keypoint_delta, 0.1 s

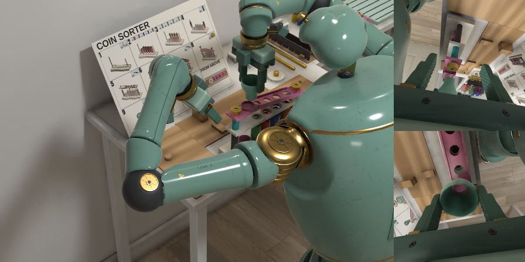R 138 1007 1394, 1 100 0, 64 0 -76, 55. L 18 1022 1292, 41 83 37, -66 0 75, 70. Base. Camera 1241, 0 64 76, 100 0 0

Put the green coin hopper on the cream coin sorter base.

R492509490502500495494500504 L500500500 B500500500
